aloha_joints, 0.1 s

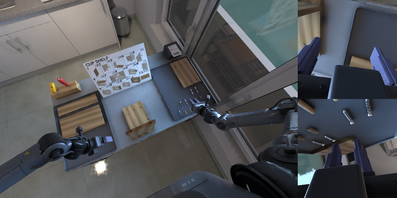R joints 18 65 -96 92 38 -28 -89, 348 -425 79, 71 -8 -70, 24 96 13, 26. L joints 73 58 -113 121 -49 -20 -37, 313 215 212, 0 -21 -98, 1 98 -21, 94. Torso joints 653. Base. Camera 209 -21 958, 30 -13 -94, -40 -92 0
[1.272, 1.004, -1.980, 2.109, -0.861, -0.346, -0.643, 1.00, 0.305, 1.128, -1.667, 1.604, 0.658, -0.493, -1.554, 0.28, 0.653, 0.000, 0.000, 0.000]

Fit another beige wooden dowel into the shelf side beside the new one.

[1.272, 1.004, -1.980, 2.109, -0.862, -0.346, -0.644, 1.00, 0.257, 1.105, -1.701, 1.452, 0.782, -0.348, -1.616, 0.28, 0.653, 0.000, 0.000, 0.000]
